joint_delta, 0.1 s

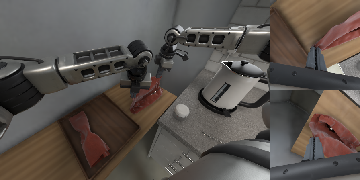R joints 103 61 -108 96 -84 74 -36, 484 -319 110, 13 8 -99, -92 37 -9, 1. L joints 88 -12 -89 77 -103 92 66, 403 -139 108, 18 3 -98, -36 -93 -9, 2. Torso joints 478. Base. Head -22 45. Camera 116 -30 444, 66 -27 -71, -37 -93 0

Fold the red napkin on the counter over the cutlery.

R504548500550483491505499 L501486492528491507542501 E500500
